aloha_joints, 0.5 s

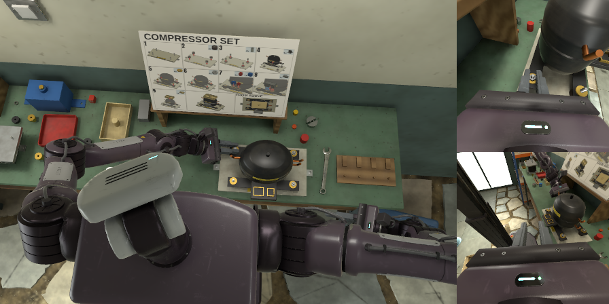R joints 22 110 -98 107 6 67 -158, 175 -368 250, 19 90 -40, 98 -21 0, 24. L joints 43 22 -98 68 -7 14 -138, 438 -101 56, 15 -84 -52, -98 -18 1, 12. Torso joints 942. Base. Camera -10 -103 1339, 32 2 -95, 5 -100 0
[0.755, 0.377, -1.705, 1.187, -0.123, 0.243, -2.411, 0.11, 0.378, 1.922, -1.702, 1.868, 0.107, 1.167, -2.749, 0.22, 0.942, 0.000, 0.000, 0.000]

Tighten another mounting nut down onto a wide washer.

[0.831, 0.320, -1.760, 1.079, -0.216, 0.407, -2.452, 0.00, 0.377, 1.924, -1.702, 1.870, 0.107, 1.166, -2.750, 0.22, 0.942, 0.000, 0.000, 0.000]
